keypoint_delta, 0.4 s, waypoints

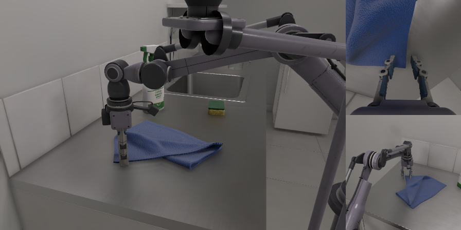R -134 384 629, 0 100 0, 23 1 -97, 39. Camera 405, 0 38 92, 100 -1 0

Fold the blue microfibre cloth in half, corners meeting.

R498502509504500478494500524
